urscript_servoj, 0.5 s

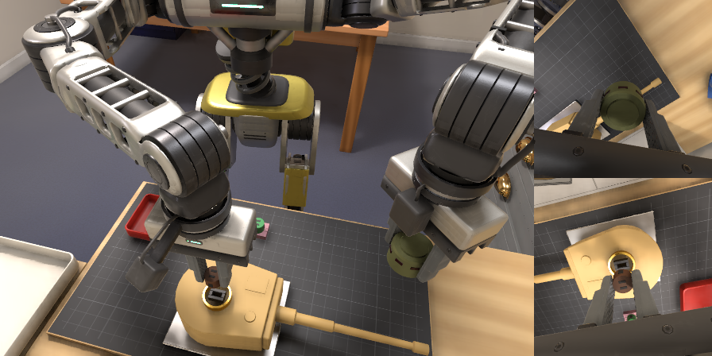R joints 92 -1 -87 52 -90 93 -121, 538 21 133, 1 0 -100, -11 -99 -1, 22. L joints 123 40 -127 82 116 -80 154, 508 264 181, 0 1 -100, 85 53 0, 48. Torso joints 409. Base. Camera 765 119 555, -69 -8 -72, -11 99 0
servoj([1.6107, -0.0190, -1.5270, 0.9007, -1.5682, 1.6214, -2.1070]) # right
rq_move(203) # right
servoj([2.1395, 0.6906, -2.2151, 1.4391, 2.0302, -1.4003, 2.6929]) # left
rq_move(143) # left
set_torso([0.409])
set_base([0.000, 0.000, 0.0000])

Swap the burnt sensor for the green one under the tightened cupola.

servoj([1.6171, 0.2273, -1.5100, 1.3412, -1.5428, 1.6507, -1.9116]) # right
rq_move(255) # right
rq_move(166) # left
set_base([0.000, 0.000, 0.0002])
